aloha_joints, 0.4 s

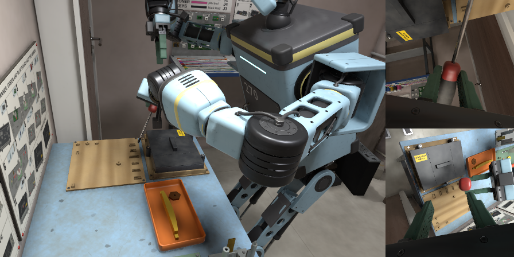R joints 111 52 -58 118 -66 87 -107, 408 -146 1145, 2 53 -85, 1 85 53, 54. L joints 111 37 -87 111 -73 45 130, 451 -20 1035, -1 -77 -64, 90 -29 33, 26. Torso joints 434. Base. Camera 599 758 1399, -30 -82 -48, -95 29 9
[1.936, 0.639, -1.514, 1.931, -1.269, 0.785, 2.263, 0.24, 1.942, 0.903, -1.008, 2.064, -1.157, 1.514, -1.874, 0.49, 0.434, 0.000, 0.000, 0.000]

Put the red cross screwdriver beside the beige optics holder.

[1.918, 0.614, -1.459, 1.809, -1.287, 0.982, 1.541, 0.00, 1.967, 1.064, -0.954, 2.095, -1.030, 1.574, -1.952, 0.49, 0.433, 0.000, 0.000, 0.000]
